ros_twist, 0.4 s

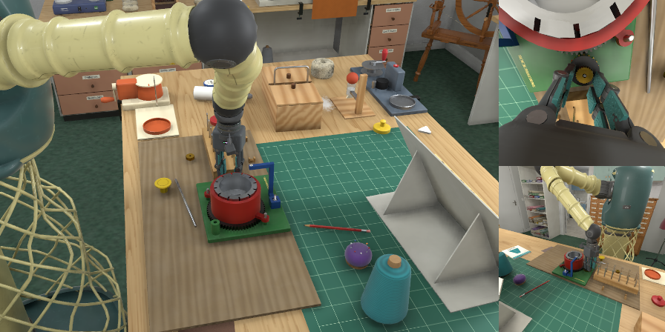R 609 -191 69, 0 0 -100, -82 58 0, 33. Base. Camera 219 -1276 919, 31 75 -58, 92 -38 0

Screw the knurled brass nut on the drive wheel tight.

twist: {linear: {x: -0.020, y: 0.008, z: 0.000}, angular: {x: 0.00, y: 0.00, z: 1.44}}
gripper: {position: 0.033}
cmd_vel: {linear: {x: 0.000, y: 0.000}, angular: {z: 0.000}}
